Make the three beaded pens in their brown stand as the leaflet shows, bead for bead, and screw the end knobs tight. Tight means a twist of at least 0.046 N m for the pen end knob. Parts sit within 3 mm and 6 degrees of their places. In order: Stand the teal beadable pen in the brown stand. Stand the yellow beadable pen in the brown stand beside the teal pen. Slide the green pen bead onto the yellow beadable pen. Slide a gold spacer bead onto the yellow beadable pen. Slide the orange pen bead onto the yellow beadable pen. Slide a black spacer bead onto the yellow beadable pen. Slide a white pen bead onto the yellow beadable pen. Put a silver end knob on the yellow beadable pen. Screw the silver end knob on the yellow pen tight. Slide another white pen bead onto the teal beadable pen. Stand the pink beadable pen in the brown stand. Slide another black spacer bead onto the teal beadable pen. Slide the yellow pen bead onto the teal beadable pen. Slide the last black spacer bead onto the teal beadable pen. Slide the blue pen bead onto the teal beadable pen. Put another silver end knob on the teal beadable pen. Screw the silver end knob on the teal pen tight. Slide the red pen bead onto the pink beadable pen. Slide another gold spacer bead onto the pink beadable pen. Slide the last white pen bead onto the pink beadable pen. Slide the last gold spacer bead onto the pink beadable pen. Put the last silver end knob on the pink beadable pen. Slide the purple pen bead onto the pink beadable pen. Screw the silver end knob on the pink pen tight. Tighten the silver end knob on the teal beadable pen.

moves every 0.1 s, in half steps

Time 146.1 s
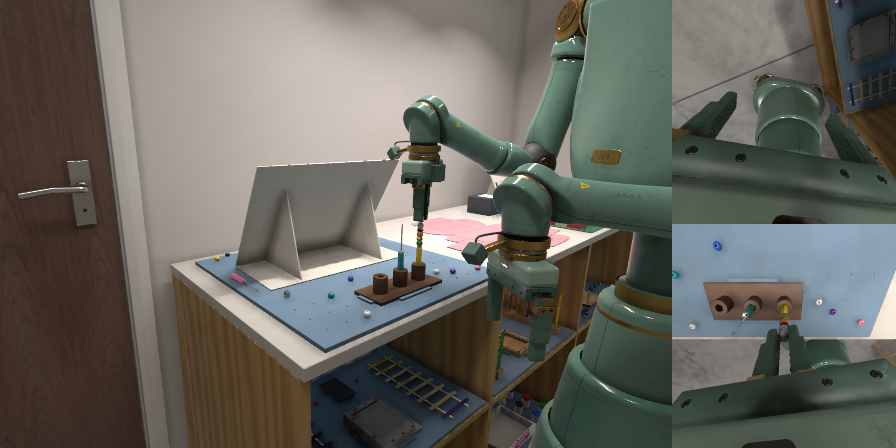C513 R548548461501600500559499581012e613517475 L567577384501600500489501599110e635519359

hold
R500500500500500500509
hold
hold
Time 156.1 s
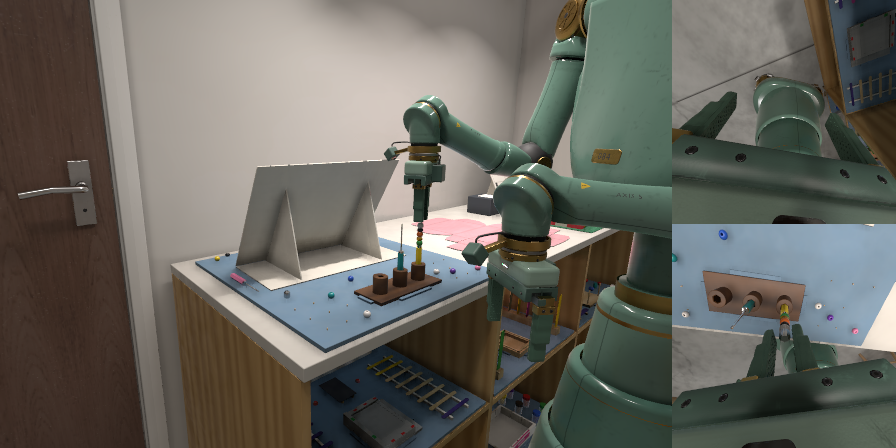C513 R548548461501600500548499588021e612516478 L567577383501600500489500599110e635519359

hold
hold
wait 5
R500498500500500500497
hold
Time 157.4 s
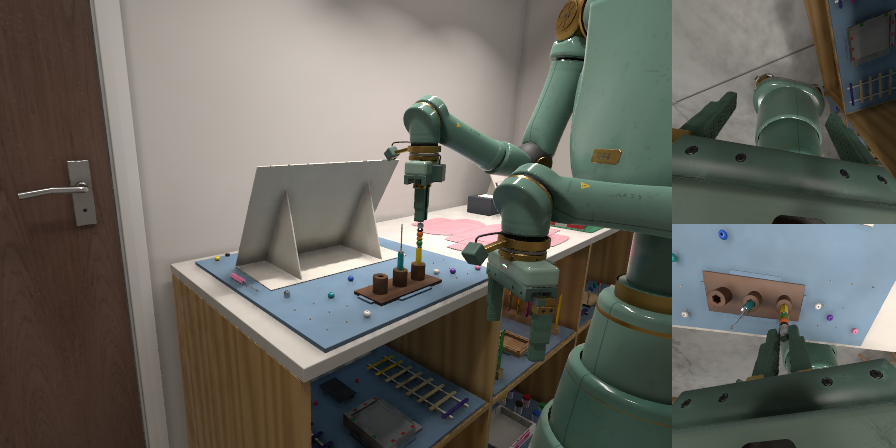C513 R548548461501600500548499588013e612516478 L567577384501600500489501599110e635519359

R500500500500500500497
hold
R500500500500500500497
R500500500500500500497
R502500499500500500497
R502500499500500500497
R500500500500500500497
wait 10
R500500500500500500509
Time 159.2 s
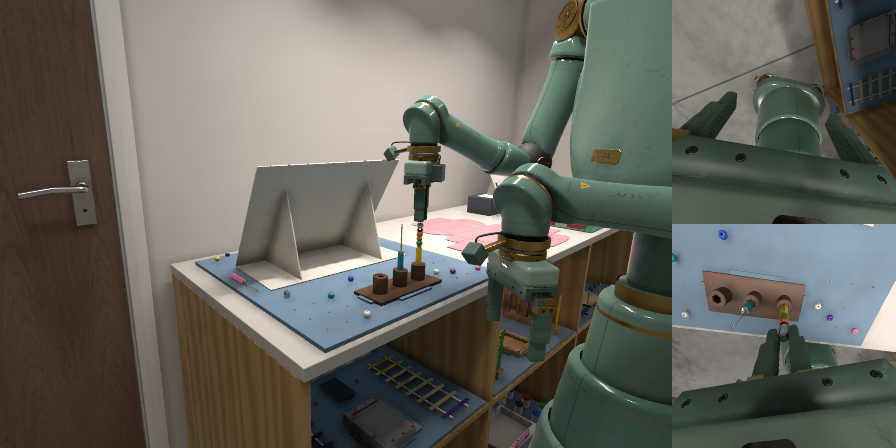C513 R548548461501600500548499588013e612516478 L567577384501600500489501599110e635519359

hold
hold
hold
hold
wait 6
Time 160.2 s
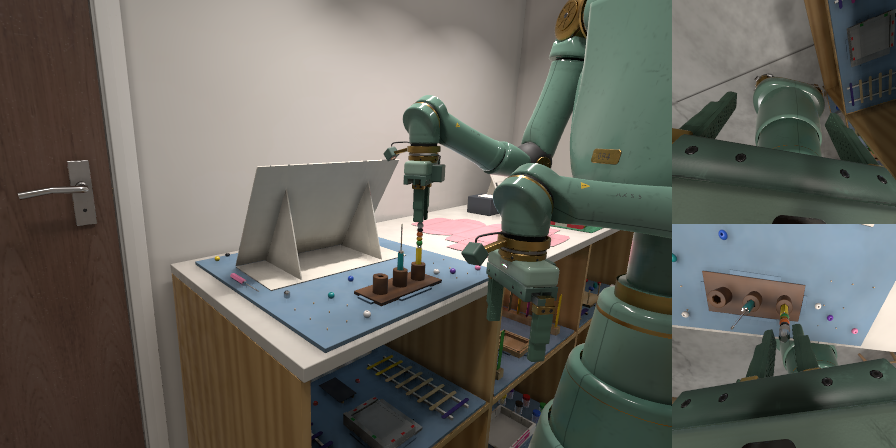C513 R548548461501600500548499588022e612516478 L567577384501600500489501599110e635519359

R500498500500492500500
R500498500500470500500
R500500500500448500500
R503500501500438500500
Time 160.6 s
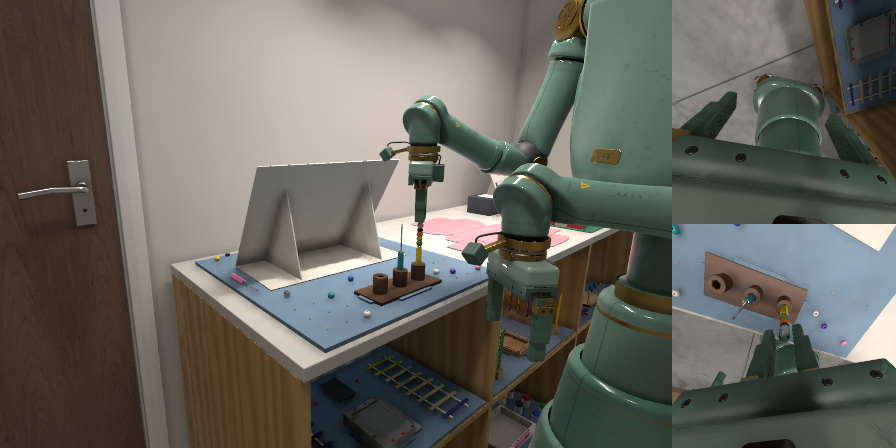C513 R547548462501600501522499597022e611516481 L567577384501600500489500599110e635519359

R502498499500438500500
R500498500500438500500
R500500500498440501500
R500500500498438501500
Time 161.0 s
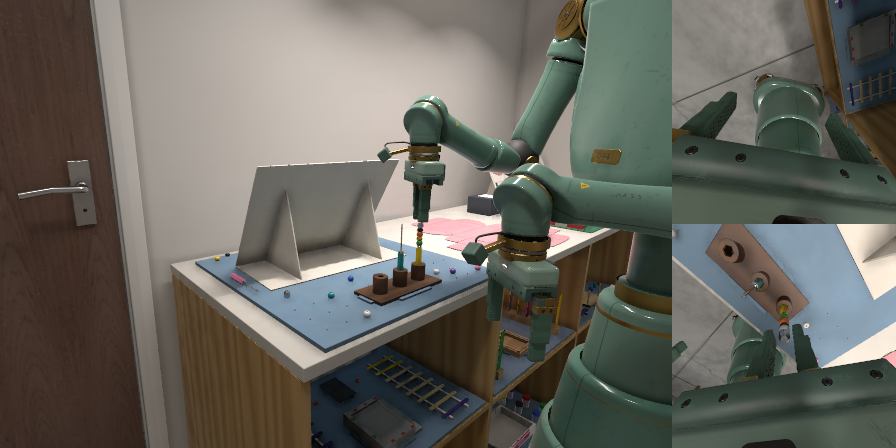C513 R546548462500600501476499597022e609515487 L567577384501600500489500599110e635519359

R500498500500438500500
R501498502500438500500
R501500502500440500500
R502500499500440500500
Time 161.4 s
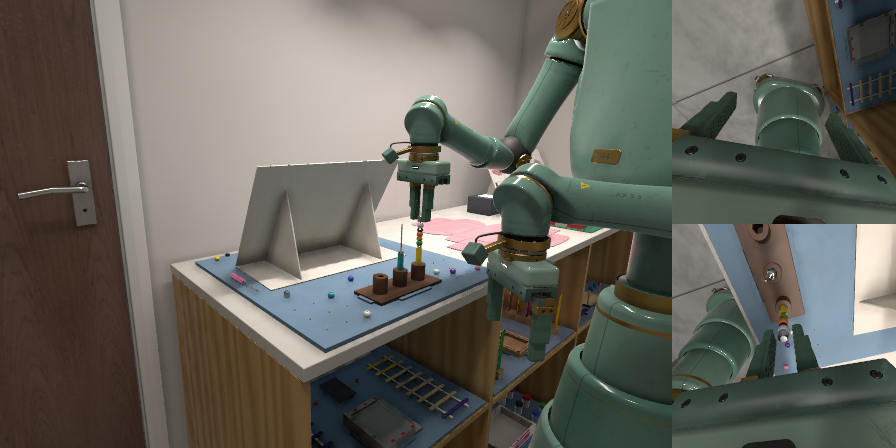C513 R546548462500600502440499580022e607513493 L567577384501600500489500599110e635519359

R502500499499438498500
R500498500497438499500
R498498501498440501500
R500500500500440500500
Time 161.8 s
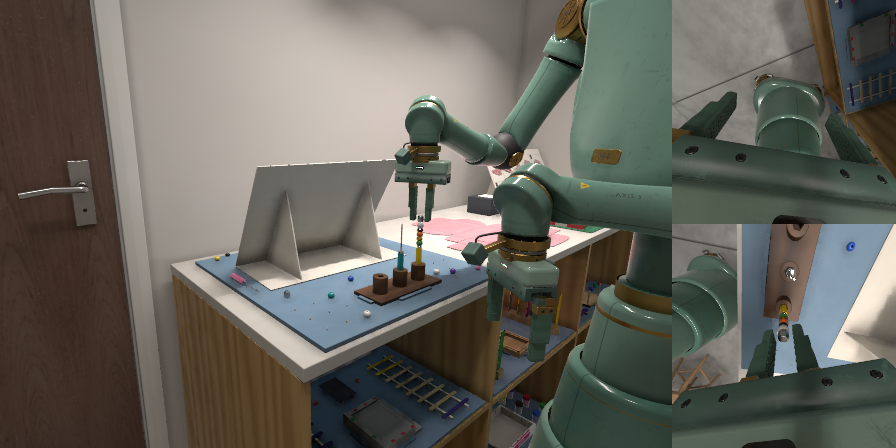C513 R545548461499600501408499539022e605511498 L567577384501600500489501599110e635519359

R502500499500438500500
R500498500500438500500
R500498500500446500500
R500500500500470500500
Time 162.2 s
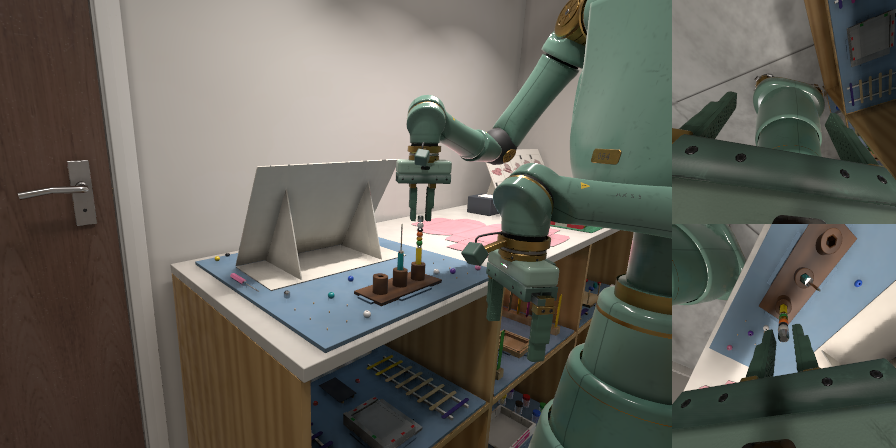C513 R545548461499600501400499498022e602508503 L567577384501600500489501599110e635519359

hold
hold
hold
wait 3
R502498499500500500497
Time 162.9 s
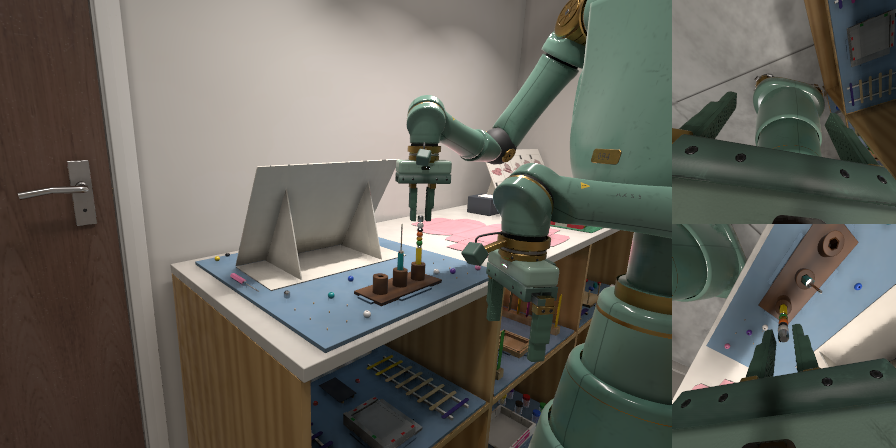C513 R545548461499600501400499497022e602508503 L567577384501600500489501599110e635519359

R502498499500500500497
R500500500500500500497
R500500500
R500500500500500500497
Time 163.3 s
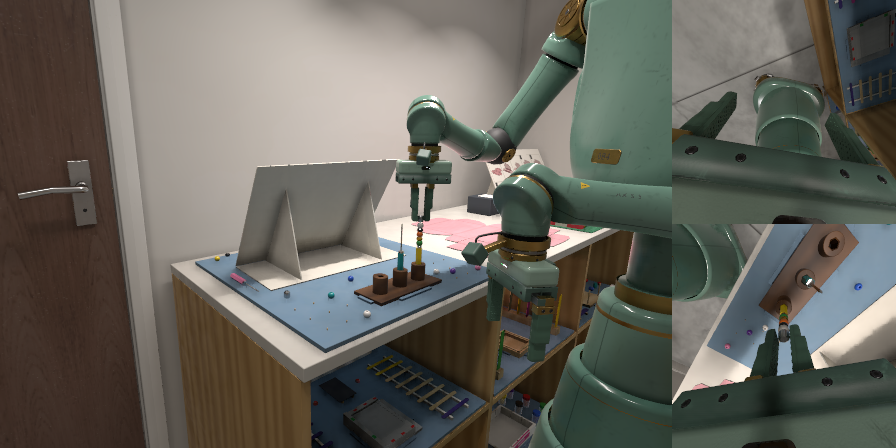C513 R545548461499600501400499497013e602508503 L567577384501600500489501599110e635519359

hold
R500498500500500500497
hold
R502500499500500500497
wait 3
R500498500
hold
hold
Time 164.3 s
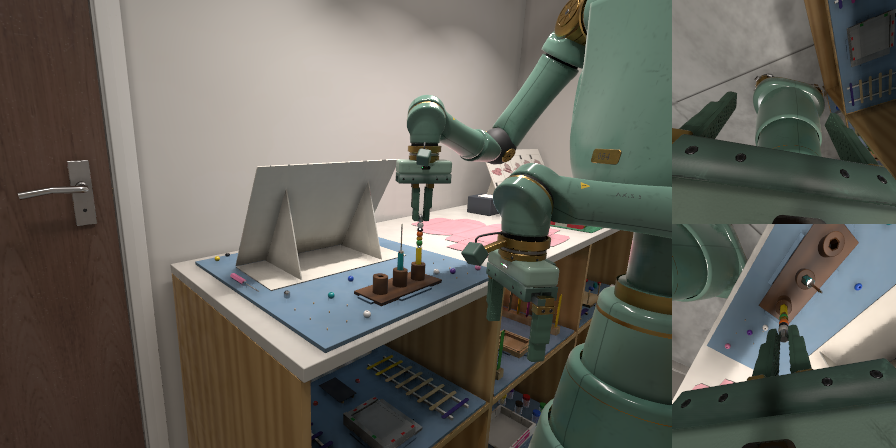C513 R545548461499600501400499497012e602508503 L567577384501600500489501599110e635519359

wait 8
R500500500498504501500
R500500500500516500500
R500500500500526500500
R502500499500530500500
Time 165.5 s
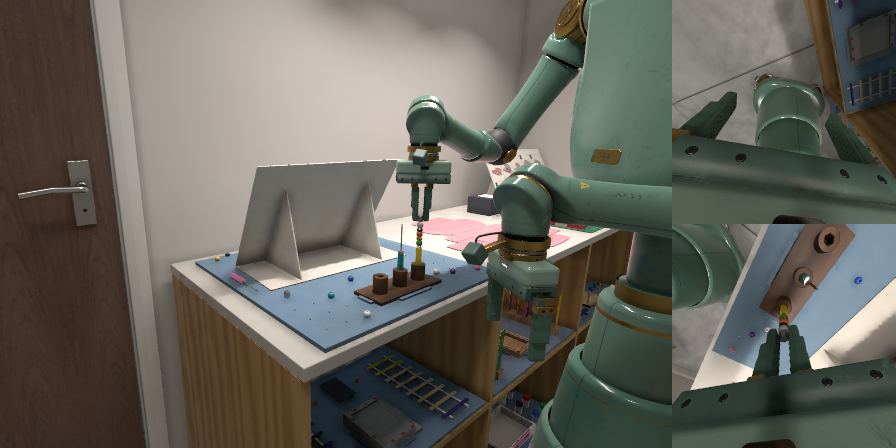C513 R545548461499600501400499505012e603509502 L567577384501600500489501599110e635519359

R502500499500530500500
R500498500500532500500
R500498500500532500500
R500500500500530500500
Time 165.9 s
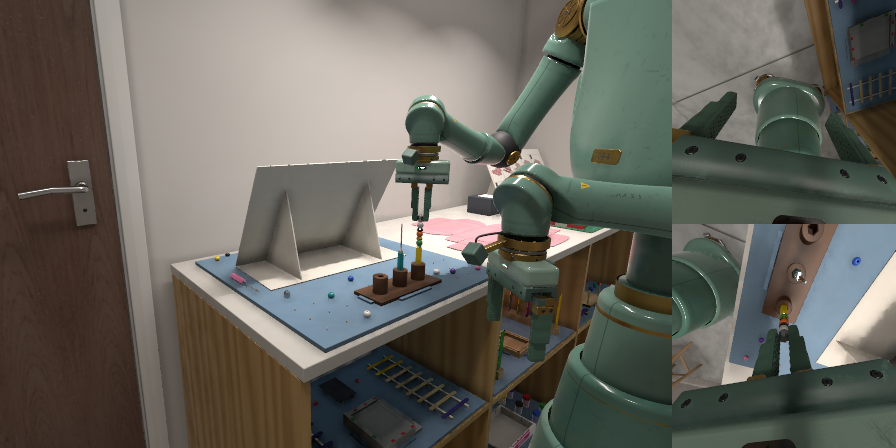C513 R545548461500600501405499531012e604510500 L567577384501600500489501599110e635519359

R502500499500530500500
R502500499500530500500
R500500500500530500500
R500500500500532500500
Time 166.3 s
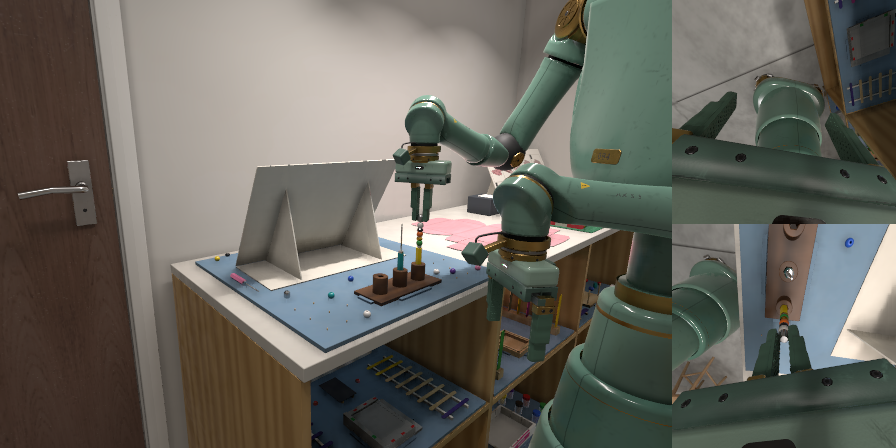C513 R545548461500600501413499549012e606511497 L567577384501600500489501599110e635519359

R500498500500532500500
R500498500500530500500
R502500499500530500500
R502500499502532499500
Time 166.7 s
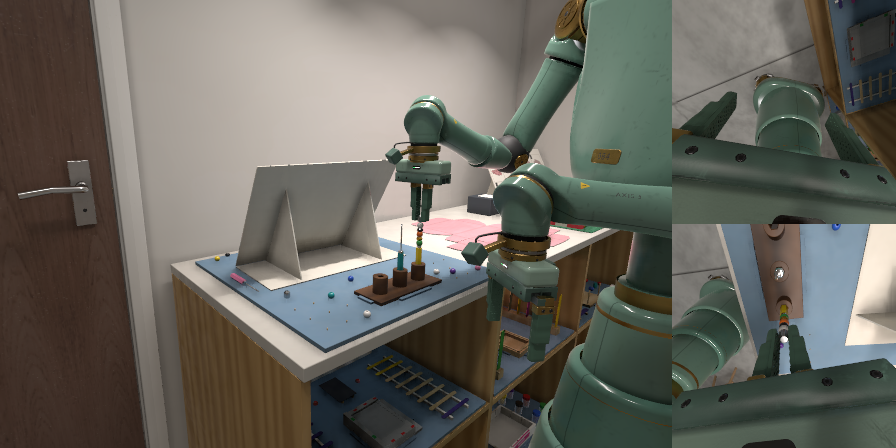C513 R546548462500600501429500570012e607513494 L567577384501600500489501599110e635519359

R500498500502530499500
R500498500500530500500
R501500502501528502500
hold
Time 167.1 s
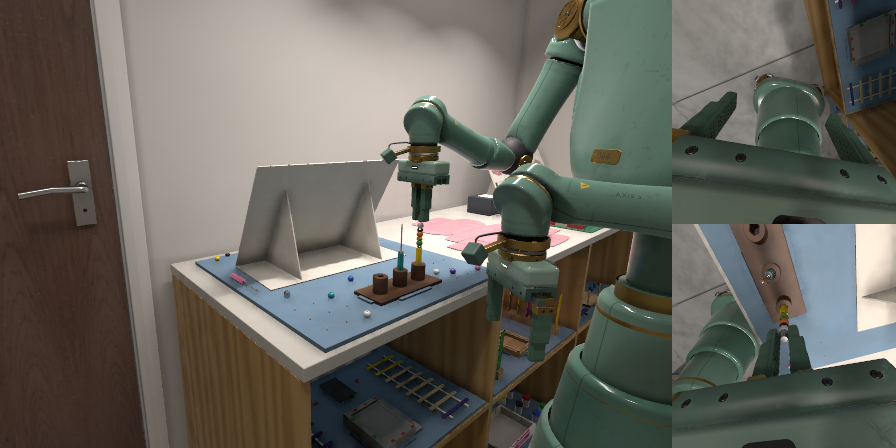C513 R546548462500600501446499584012e608514492 L567577384501600500489501599110e635519359

R500498500500504500500
hold
hold
R502500499500508500500
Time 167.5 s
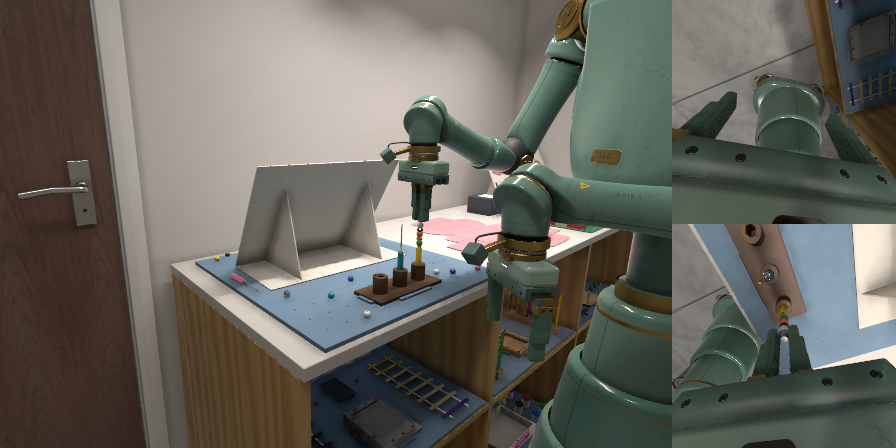C513 R546548462500600501448499585012e608514491 L567577384501600500489501599110e635519359

R502500499500536500500
R502500499500560500500
R500498500500572500500
R502498499500574500500
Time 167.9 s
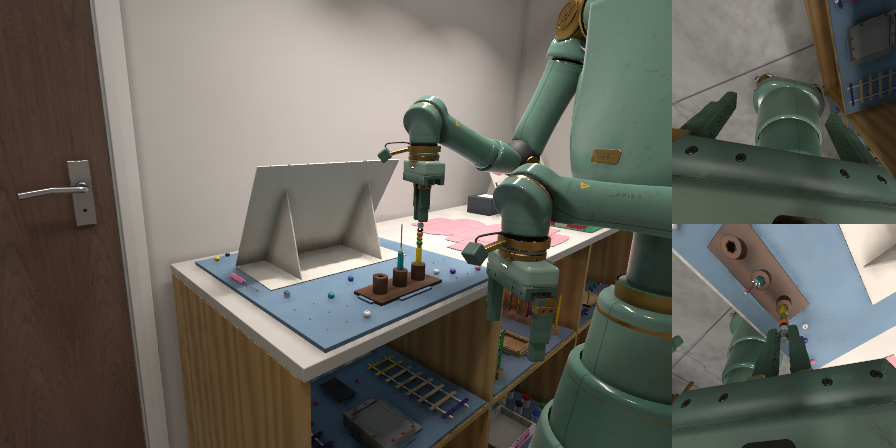C513 R547548462501600501476499597012e610515486 L567577384501600500489501599110e635519359

R502500499502572499500
R502500499502572499500
R501500502500572500500
R501500502500572500500
